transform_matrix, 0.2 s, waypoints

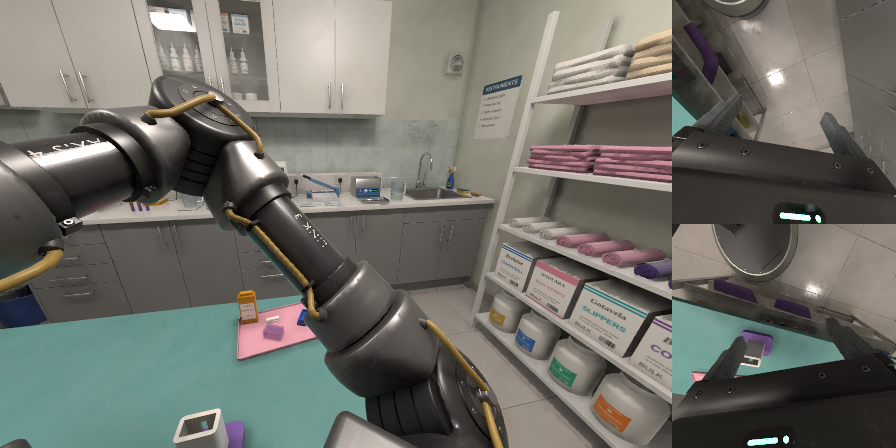R 336 -16 241, 0 0 -100, 40 91 0, 110. L 445 442 264, 0 0 -100, 0 100 0, 110. Base. Head -64 20. Camera 90 -84 556, 41 -85 -34, -90 -44 0
right matrix: -0.915 0.404 0.000 0.336 0.404 0.915 -0.001 -0.016 -0.001 -0.001 -1.000 0.241; gripper: 0.110
left matrix: -1.000 0.002 0.002 0.445 0.002 1.000 -0.001 0.442 -0.002 -0.001 -1.000 0.264; gripper: 0.110
base: 0.000 0.000 0.000
head: -1.120 0.349

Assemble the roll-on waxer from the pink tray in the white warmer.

right matrix: -0.845 0.535 0.000 0.345 0.535 0.845 -0.002 -0.036 -0.001 -0.001 -1.000 0.233
left matrix: -1.000 0.002 0.002 0.445 0.002 1.000 0.000 0.442 -0.002 0.000 -1.000 0.263
head: -1.118 0.350
